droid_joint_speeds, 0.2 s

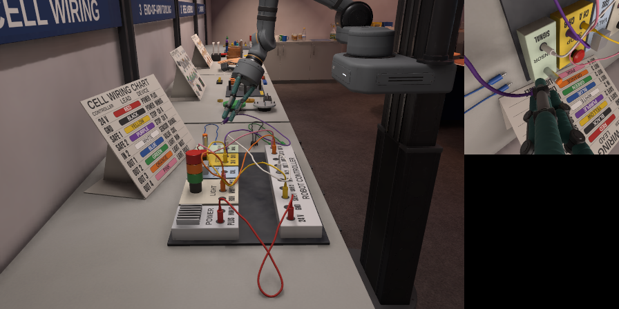R joints 85 -84 50 124 118 39 16, 507 -34 133, 44 43 -79, -50 85 18, 16. Torso joints 858. Base. Camera 458 1173 475, 3 -93 -37, -100 -2 -2

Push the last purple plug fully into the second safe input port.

[-0.36, -0.12, -0.65, 0.24, 0.11, -0.74, 0.24, 0.93, 0.000, 0.000, 0.000, 0.00]
